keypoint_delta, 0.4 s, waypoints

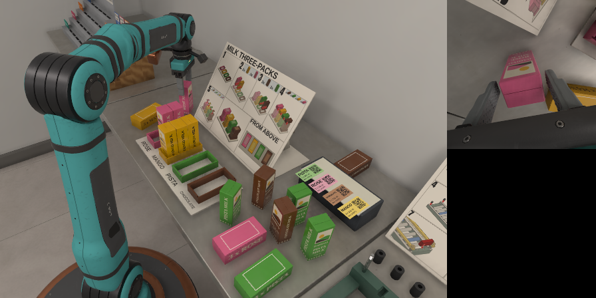R -142 592 1063, 0 100 0, -27 0 -96, 66. Base. Camera 694, 0 64 77, 100 0 0

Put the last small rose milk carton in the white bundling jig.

R500506500500500499500500499 B500500500
